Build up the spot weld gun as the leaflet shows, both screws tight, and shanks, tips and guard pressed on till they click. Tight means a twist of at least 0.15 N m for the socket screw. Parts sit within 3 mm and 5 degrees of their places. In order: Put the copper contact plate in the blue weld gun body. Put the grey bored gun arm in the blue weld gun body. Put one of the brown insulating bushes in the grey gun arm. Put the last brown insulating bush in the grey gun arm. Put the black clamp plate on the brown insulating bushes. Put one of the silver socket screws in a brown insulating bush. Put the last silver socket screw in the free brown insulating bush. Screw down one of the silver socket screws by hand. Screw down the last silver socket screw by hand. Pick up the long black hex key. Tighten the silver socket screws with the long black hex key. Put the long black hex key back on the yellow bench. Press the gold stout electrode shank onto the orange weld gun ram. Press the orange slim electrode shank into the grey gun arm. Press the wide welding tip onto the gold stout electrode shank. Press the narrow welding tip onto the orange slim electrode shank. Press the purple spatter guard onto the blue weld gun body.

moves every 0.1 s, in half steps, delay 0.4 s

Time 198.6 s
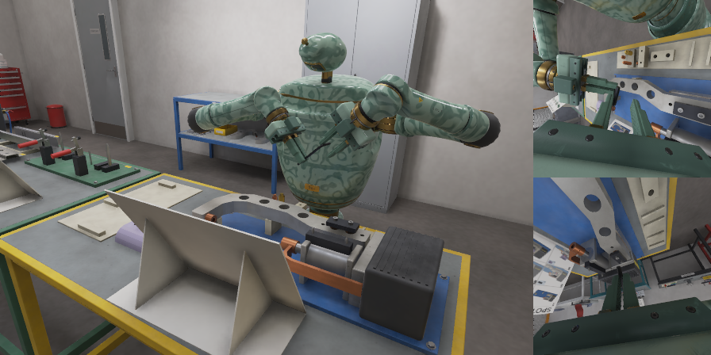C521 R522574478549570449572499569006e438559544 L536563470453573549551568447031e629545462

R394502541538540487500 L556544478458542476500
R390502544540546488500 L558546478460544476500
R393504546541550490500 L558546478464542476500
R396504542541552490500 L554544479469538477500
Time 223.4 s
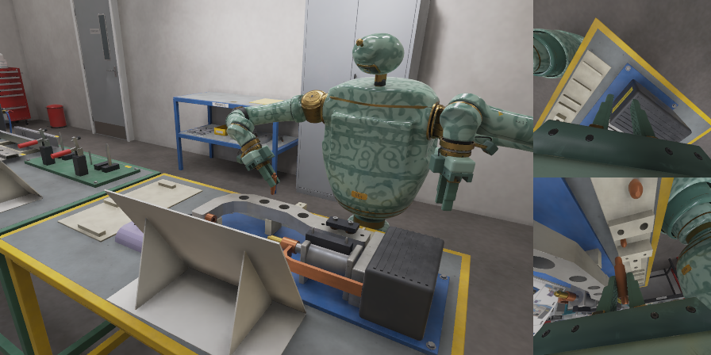C521 R503603509553578466554501584017e468568602 L603588436502600499491499400031e672548442

R447492419529506564500
R447498421529506564500
R448504423526506563500
R446510423526506563500
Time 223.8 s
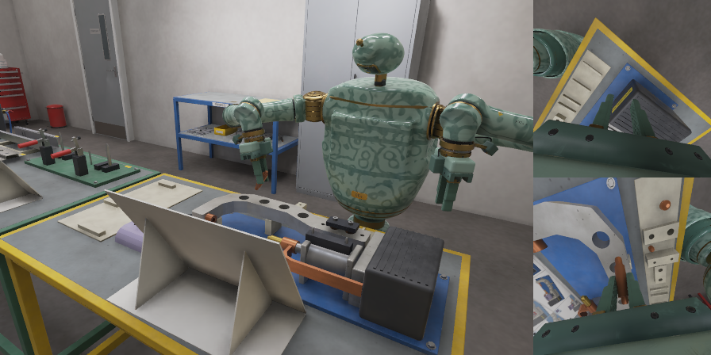C521 R493597493516597483555506583017e465561575 L603588436502600499491499400031e672548442

R447516425526506563500
R448534429525504561500
R452552436523504555500
R465570459518502538500
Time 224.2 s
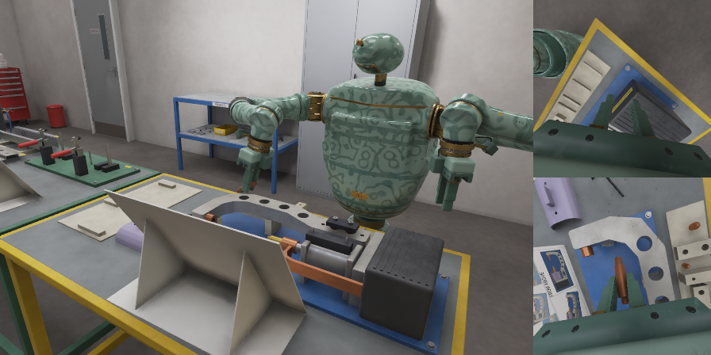C521 R481598476472596504555513583017e473551547 L603588436502600499491499400031e672548442

R479574482508500523500
R488562496502498512500
R494544500501498504500
R498526501
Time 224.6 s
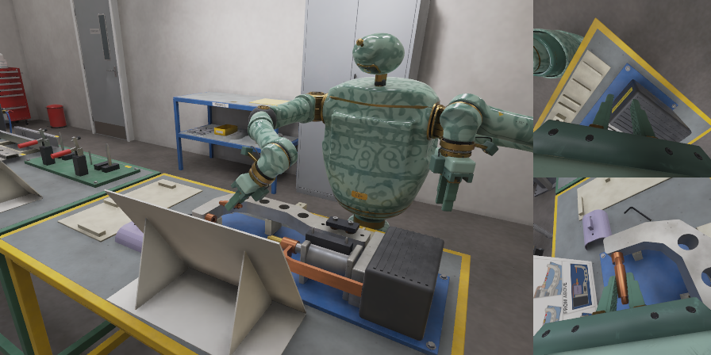C521 R470607462438575523552518583017e492555524 L603588436502600499491499400031e672548442

R501512502
R501504502
hold
hold
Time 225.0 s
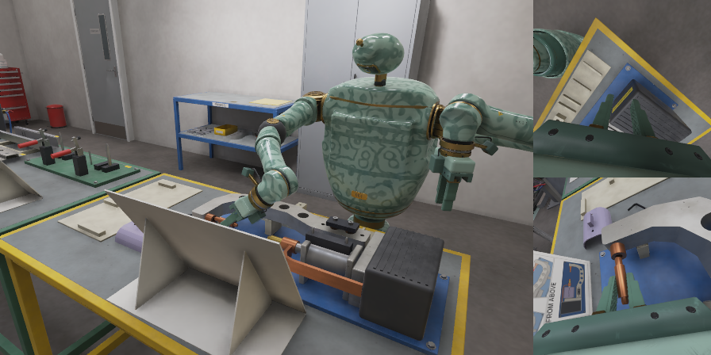C521 R468619461433570525551519584017e500564519 L603588436502600499491499400031e672548442

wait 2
R499498503
R497498503
R493498505
R493498505
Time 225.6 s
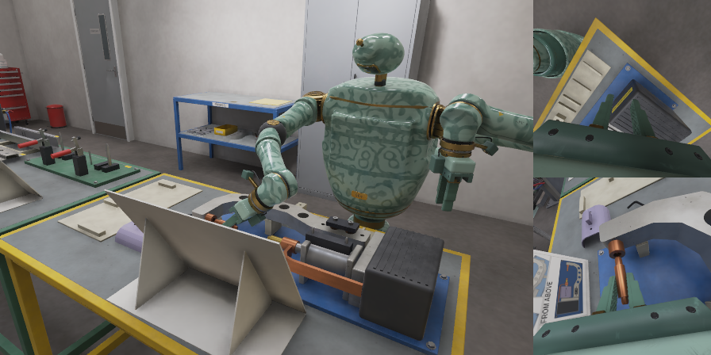C521 R468620461433570524551519584017e500565519 L603588436502600499491499400031e673548442

R490498508
R488498508
R484496510
R482498510
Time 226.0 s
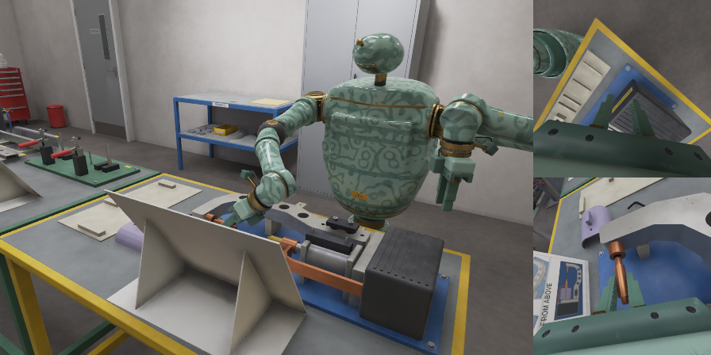C521 R467620461433570524551519584017e500565519 L603588436502600499491499400031e673548442

R486498509
R491500505
R493498505
R491498505
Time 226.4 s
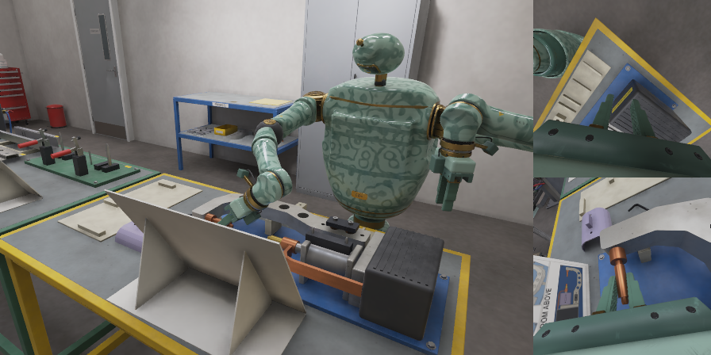C521 R464620463433570524551519584017e497565521 L603588436502600499491499400031e673548442

R491498505
hold
hold
R496498501
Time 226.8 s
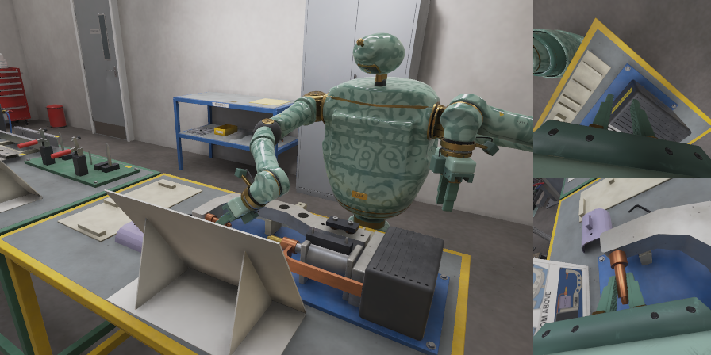C521 R463620464433571524551519584017e496565522 L603588436502600499491499400031e673548442

R500498500
R502500499
R504500499
hold
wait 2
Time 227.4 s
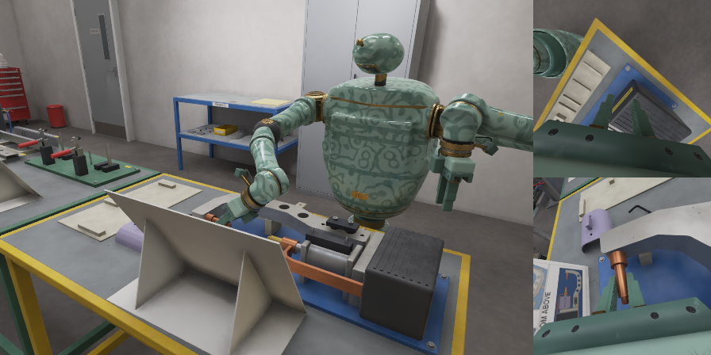C521 R463620464433570524551519584017e496565522 L603588436502600499491499400031e672548442

R502500499500500500521
R500500500
hold
R501498502
R508490499
R518478498
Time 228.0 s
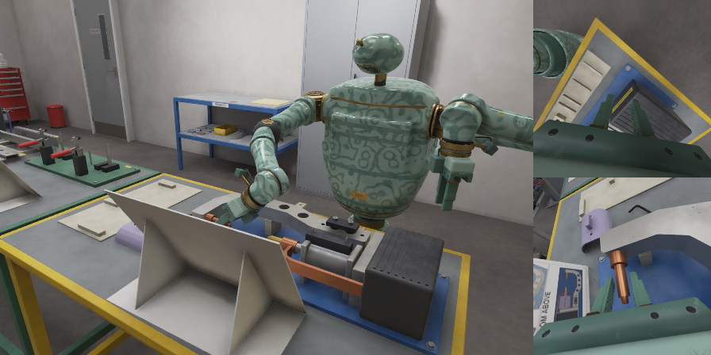C521 R463620464433570524550519584039e496565522 L603588436502600499491499400031e672548442

R532458500496500495500
R537442510494498487500
R536442543486498473500
R533450577481496458500
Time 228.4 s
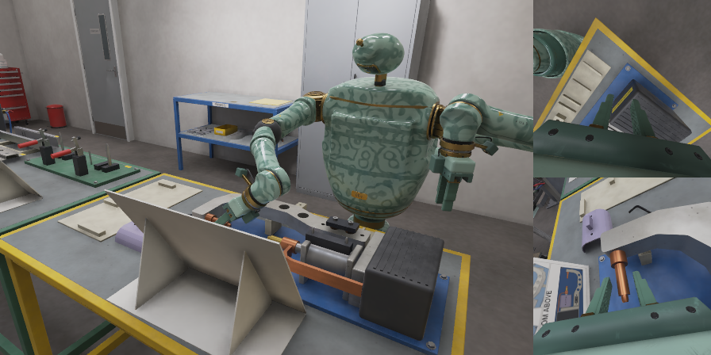C521 R464618463433570524550519584038e496565522 L603588436502600499491499400031e673548442

R530468604478496448500
R531486614476496443500
R536498615475496439500
R539500613474496437500
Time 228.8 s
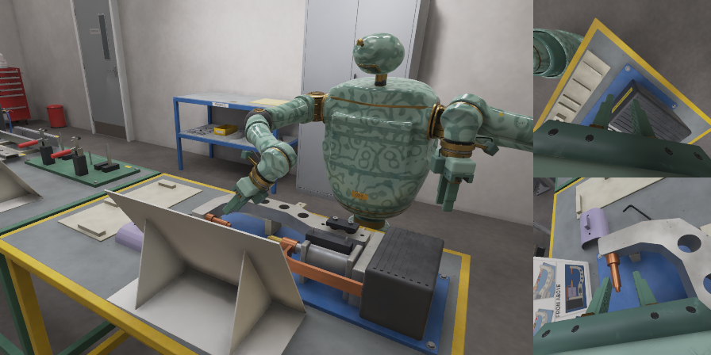C521 R472608468443580517551519584038e488557527 L603588435502600499491499400031e673548442

R537500614473494435500
R534500615473494435500
R532504616473494435500
R533512613474494437500
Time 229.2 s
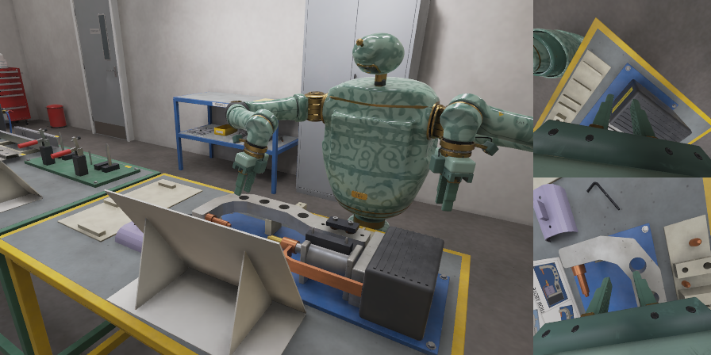C521 R479604491479598498554514583038e469556557 L603588436502600499491499400031e673548442

R533534601473494441500
R529558585475496445500
R518576559479498452500
R510584535483498464500
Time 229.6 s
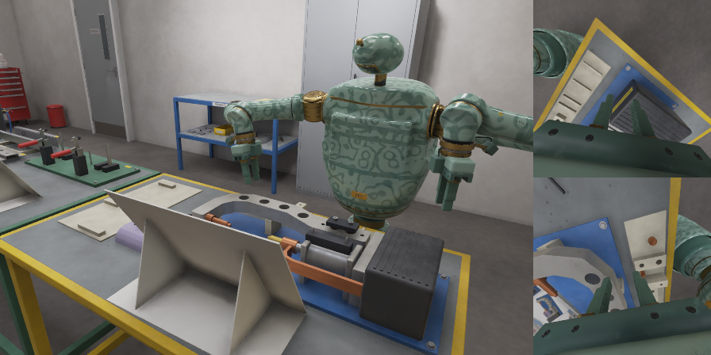C521 R486605515524595478555506584038e465561595 L603588436502600499491499400031e673548442

R505570520490498478500
R501546510
R501522504
R501510502
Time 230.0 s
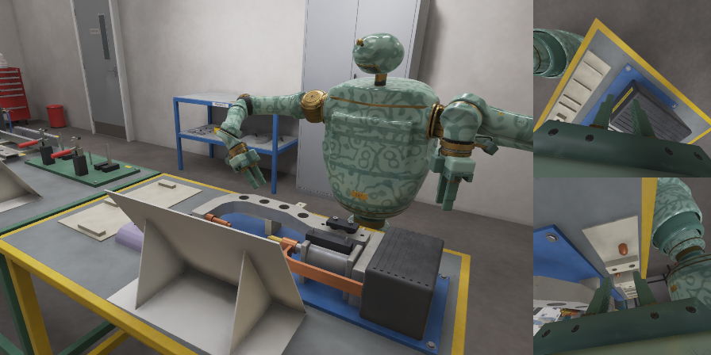C521 R491617530556575465553500585038e472558619 L603588436502600499491499400031e673548442

R501504502500500500500
hold
hold
hold
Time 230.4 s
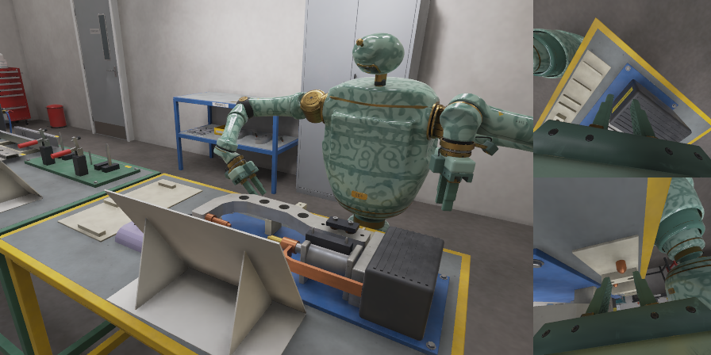C521 R492626532561570463552499585038e473561619 L603588436502600499491499400031e673548442

R513514494
R525530487
R527532486
R521522488
R513512495
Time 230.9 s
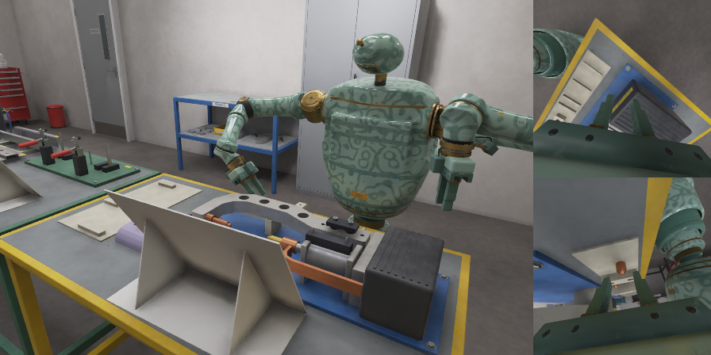C521 R492626532561570463552499585038e473561619 L603588436502600499491499400031e672548442

R506506498
hold
hold
R500500500
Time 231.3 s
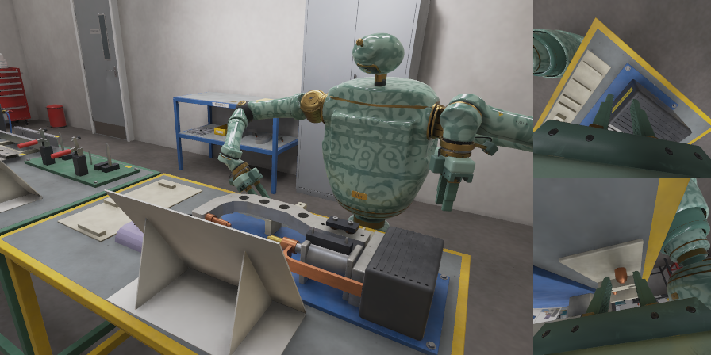C521 R496632530561570463552499585038e472565616 L603588436502600499491499400031e672548442

hold
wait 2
R500498500500500500462
hold
hold
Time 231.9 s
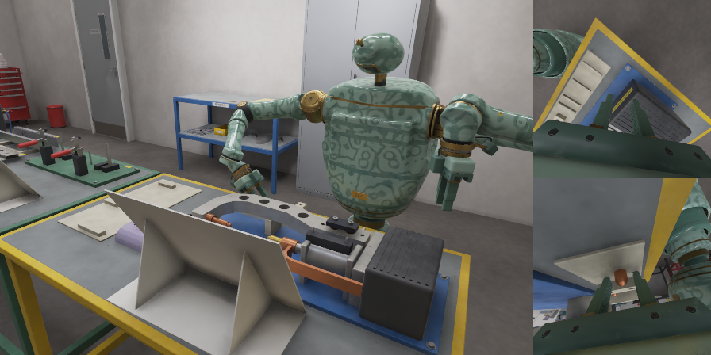C521 R497633529561570463552499585038e472565616 L603588436502600499491499400031e673548442

hold
R503500501
hold
hold
